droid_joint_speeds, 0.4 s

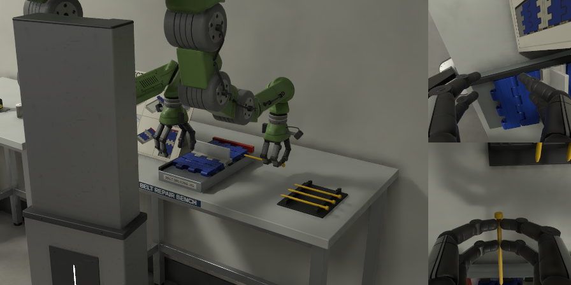R joints 8 15 35 41 144 111 -32, 578 -267 47, 0 0 -100, -98 20 0, 1, tips 18 -9 130, 18 8 130, -18 8 130, -18 -9 130. L joints -20 -15 65 49 138 122 -50, 473 52 91, 1 0 -100, 88 -47 0, 60, tips 18 38 146, 18 -38 147, -18 -44 147, -18 60 147. Torso joints 848. Base. Camera -1158 -752 795, 87 35 -35, 38 -92 1

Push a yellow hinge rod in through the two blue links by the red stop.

[-0.05, 0.19, -0.17, -0.11, 0.07, -0.14, 0.12, 1.00, 0.000, 0.000, 0.000, 0.000, 0.000, 0.000, 0.000, 0.000, 0.000, 0.000, 0.000, 0.000, 0.00, 0.00, 0.00, 0.00, 0.00, 0.00, 0.00, 0.53, 0.000, 0.000, 0.000, 0.000, 0.000, 0.000, 0.000, 0.000, 0.000, 0.000, 0.000, 0.000, 0.000, 0.000, 0.000, 0.000]
